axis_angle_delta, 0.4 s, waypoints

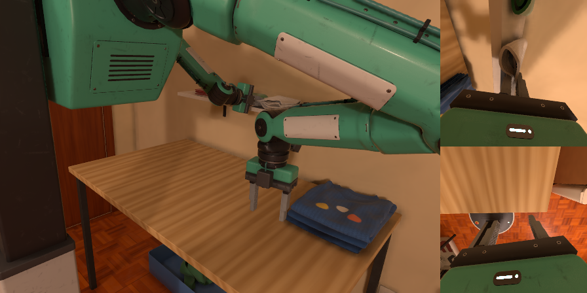R 315 -276 222, 1 -1 -100, 17 -99 1, 66. L 759 91 387, 96 -18 -21, 20 -4 98, 10. Base. Camera -223 -611 584, 69 65 -32, 69 -72 4

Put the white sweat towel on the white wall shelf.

right position: 0.0 0.0 0.0
left position: -0.1 0.0 -0.3; rotation: -0.17 -0.98 -0.14 0.8; gripper: 0.6
base: 0.0 0.0 0.0
